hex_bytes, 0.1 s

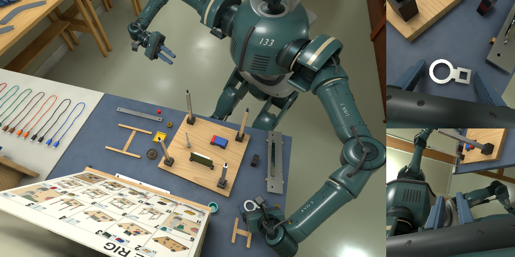R -132 609 722, 75 26 -60, -49 84 -25, 21. L 170 786 144, -9 81 58, 99 0 15, 89. Base. Camera 805, -5 86 51, 100 6 0

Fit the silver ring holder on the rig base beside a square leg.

800800800800800800CE18008008008008008008E9800800800
